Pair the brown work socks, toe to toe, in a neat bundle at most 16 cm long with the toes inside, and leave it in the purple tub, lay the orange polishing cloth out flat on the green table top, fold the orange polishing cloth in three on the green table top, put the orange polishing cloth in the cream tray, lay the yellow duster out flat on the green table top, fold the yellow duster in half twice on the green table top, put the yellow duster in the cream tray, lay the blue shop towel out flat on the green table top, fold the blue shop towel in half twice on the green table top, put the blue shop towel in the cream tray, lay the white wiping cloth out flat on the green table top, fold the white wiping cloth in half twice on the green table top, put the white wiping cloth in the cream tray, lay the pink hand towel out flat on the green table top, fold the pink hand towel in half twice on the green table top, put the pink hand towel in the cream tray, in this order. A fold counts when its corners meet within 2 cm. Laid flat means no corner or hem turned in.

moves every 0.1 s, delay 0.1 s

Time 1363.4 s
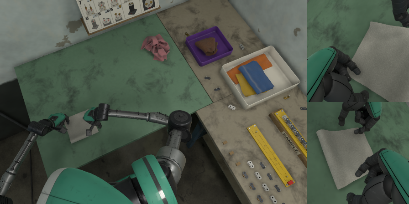C567 R429789340509599488410514542021t515522624i515572626m507544574r490540566l478539559e530735323 L389797340504599485484486402021t515478624i515428626m507456574r490460567l479461560e356739243

L498499505
L498500504
L498500503
hold
hold
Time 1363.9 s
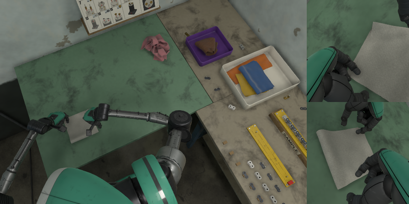C567 R429789340509599488410514542021t515522624i515572626m507544574r490540566l478539559e530735323 L388797341504599485484486402021t515478624i515428626m507456574r490460567l479461560e357739244

hold
L501500500
L501501499
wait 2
L500499501
L499499502
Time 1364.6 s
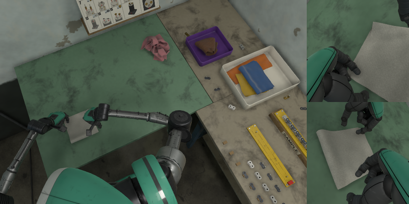C567 R429789340509599488410514542021t515522624i515572626m507544574r490540566l478539559e530735323 L388797341504599485484486402021t515478624i515428626m507456574r490460567l479461560e357739244

L499500503
L499500503
L499500503
L498499503
hold
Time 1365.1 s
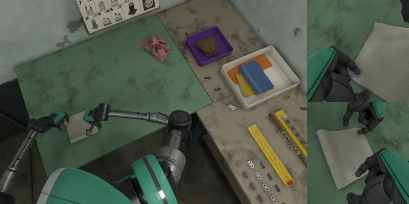C567 R429789340509599488410514542021t515522624i515572626m507544574r490540566l478539559e530735323 L387797343504599485484486402021t515478624i515428626m507456574r490460567l479461560e357739246

hold
hold
L501497496
L502494493
L503496491
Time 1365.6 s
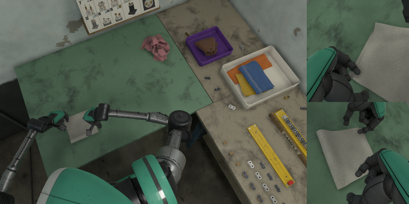C567 R429789340509599488410514542021t515522624i515572626m507544574r490540566l478539559e530735323 L387796342504599485484486402021t515478624i515428626m507456574r490460567l479461560e357739245

L503500491
L502503493
L501504497
L501504500
hold
